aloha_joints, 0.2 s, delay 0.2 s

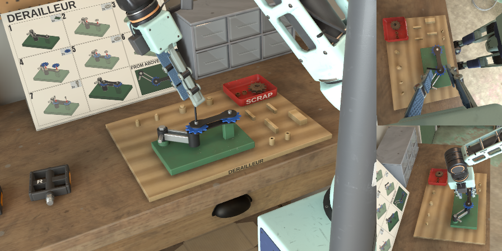R joints -52 31 -37 95 2 74 100, 451 122 1043, -14 -33 -93, -98 -9 18, 44. Torso joints 374. Base. Camera -425 452 1555, 79 -29 -53, -40 -91 -9
[-0.912, 0.537, -0.645, 1.656, 0.034, 1.286, 1.738, 0.32, 0.374, 0.000, 0.000, 0.000]

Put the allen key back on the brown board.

[-0.937, 0.679, -0.716, 1.549, 0.093, 1.420, 2.090, 0.32, 0.374, 0.000, 0.000, 0.000]
